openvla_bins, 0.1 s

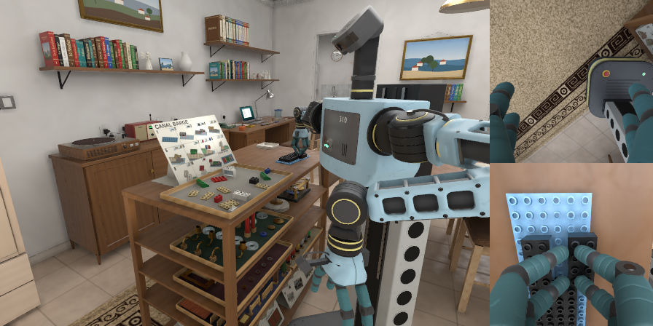R 318 -68 1584, 2 96 27, 75 16 -64, 5, tips 18 -10 131, 19 11 132, -19 11 131, -19 -10 131. L 182 283 535, 2 96 27, -20 -26 94, 112, tips 19 66 131, 19 -66 131, -19 -66 131, -19 66 131. Base. Camera 421, -2 -96 -27

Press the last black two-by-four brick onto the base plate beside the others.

127 129 129 128 128 128 10 128 128 128 128 128 128 128 127 128 128 128 128 128 128 128 128 128 128 255 128 128 128 128 128 128 128 128 128 128 128 128 128 128 128
